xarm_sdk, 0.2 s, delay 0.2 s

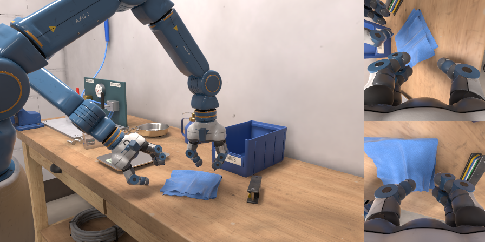R 323 -581 85, -1 -5 -100, -29 -96 5, 29, tips 0 -26 116, 15 25 118, -15 26 118. L 292 -420 68, 11 -71 -70, -64 49 -59, 46, tips 0 35 116, 15 -33 117, -15 -34 117. Camera -481 -541 385, 97 4 -23, 4 -100 0
right.set_servo_cartesian([322.8, -580.6, 85.3, 176.9, -0.2, -16.7])
right.set_gripper_position(217)
right.move_thumb(0.0, -26.5, 115.9)
right.move_index(14.9, 25.1, 117.7)
right.move_middle(-15.5, 25.7, 117.6)
left.set_servo_cartesian([292.3, -420.5, 67.7, -139.6, -23.4, -145.8])
left.set_gripper_position(338)
left.move_thumb(0.0, 34.8, 116.2)
left.move_index(15.2, -33.0, 117.3)
left.move_middle(-14.8, -33.9, 117.2)

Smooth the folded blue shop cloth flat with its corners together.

right.set_servo_cartesian([362.8, -574.0, 83.7, 175.0, -0.2, -15.8])
right.set_gripper_position(218)
right.move_thumb(0.0, -27.2, 115.9)
right.move_index(15.0, 24.4, 117.6)
right.move_middle(-15.4, 25.8, 117.6)
left.set_servo_cartesian([276.1, -422.2, 71.2, -140.8, -10.4, -156.1])
left.set_gripper_position(339)
left.move_thumb(0.0, 34.8, 116.1)
left.move_index(15.2, -33.2, 117.0)
left.move_middle(-14.8, -33.4, 118.0)
